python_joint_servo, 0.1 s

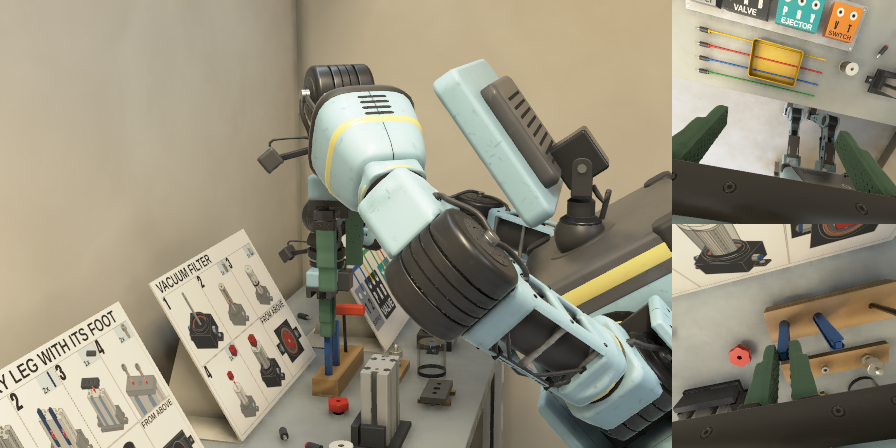R joints 130 42 -90 85 -85 96 -136, 586 -266 124, 1 -1 -100, -1 -100 1, 12. L joints 170 47 -94 97 128 -116 57, 411 264 385, 0 0 -100, 0 -100 0, 110. Torso joints 329. Base. Camera 110 1341 679, 27 -94 -21, -96 -27 -2
right.servo_j([2.273, 0.732, -1.569, 1.483, -1.486, 1.671, -2.382])
right.gripper.move(0.012)
left.servo_j([2.967, 0.828, -1.639, 1.687, 2.237, -2.018, 0.997])
left.gripper.move(0.110)
torso.move(0.329)
base.move(0.000, 0.000, 0.000)

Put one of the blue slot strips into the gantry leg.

right.servo_j([2.300, 0.725, -1.555, 1.469, -1.470, 1.705, -2.385])
right.gripper.move(0.000)
left.servo_j([2.968, 0.830, -1.639, 1.688, 2.237, -2.019, 0.997])
